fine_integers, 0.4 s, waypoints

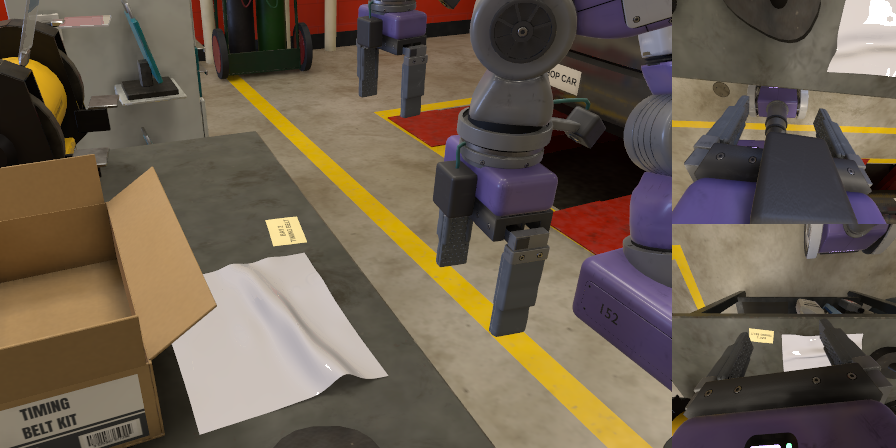R 318 -432 1119, -1 -1 -100, -13 99 -1, 94. L 442 -28 1085, 1 -2 -100, -13 -99 1, 94. Camera 740 337 1395, -35 -80 -48, -91 40 0
31753,-43210,111941,2059,-31231,158,9400,44222,-2813,108511,31186,-2071,250,9400

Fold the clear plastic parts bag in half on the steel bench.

37361,-42801,109021,6613,-30425,502,8500,47134,-6395,106118,30222,-6531,772,8500
